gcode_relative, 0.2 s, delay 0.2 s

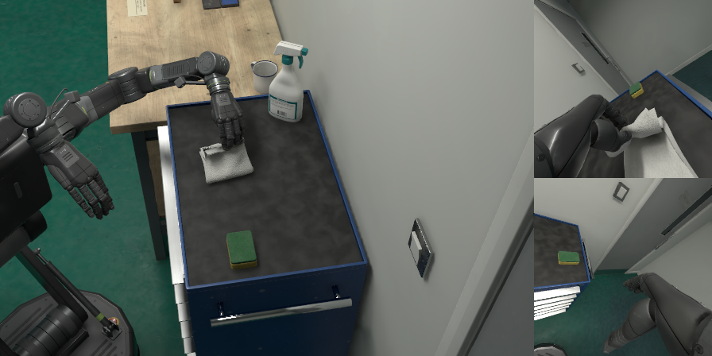R 364 58 316, 0 0 -100, 100 0 0, 96, tips 15 -12 123, 21 106 124, 4 106 125, -13 107 122, -28 104 102. L 369 521 95, 32 -25 -91, -72 56 -40, 2, tips 15 -37 125, 21 -55 127, 6 -54 127, -13 -47 122, -27 -49 109. Camera 1183 -471 1377, -38 55 -74, 82 57 1

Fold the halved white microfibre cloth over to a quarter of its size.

T1 G91 G1 X-0.4 Y0.1 Z0.1
T2 G91 G1 X-6.5 Y7.2 Z-15.7 A-1.7 B-2.0 C-0.5 S0.0
